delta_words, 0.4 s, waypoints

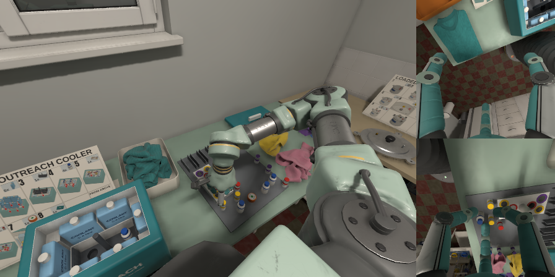R 44 559 339, 0 100 2, 5 -2 100, 32, tips 0 -24 146, 20 12 146, -20 12 147. L -604 188 -67, 0 100 0, 79 0 62, 142, tips 0 82 147, 71 -41 147, -71 -41 147. Base. Head -38 41. Camera 730, 0 66 75, 100 0 0

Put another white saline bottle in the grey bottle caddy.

R right 88 down 44 away 25 tipnear 1 cw 9 open 1t500500500i500500500m500500500 L right 1 B500500500 E501500
